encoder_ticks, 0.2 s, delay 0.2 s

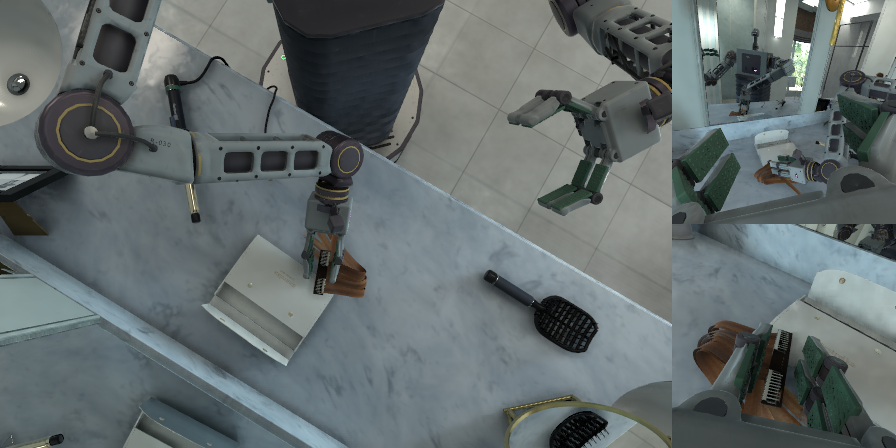R joints 94 35 -130 118 -164 89 132, 583 -194 36, 82 -34 -46, -41 -91 -4, 38. L joints 26 28 -2 120 -80 69 -9, 529 105 382, 24 -97 -7, -88 -25 41, 112. Torso joints 384. Camera 590 -168 944, -9 3 -100, 25 97 0
3118,2447,569,3392,187,3066,3548,38,2344,2372,2021,3413,1134,2837,1948,112,384

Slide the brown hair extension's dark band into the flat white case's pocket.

3117,2447,570,3392,188,3066,3547,28,2344,2372,2021,3412,1134,2837,1948,112,384
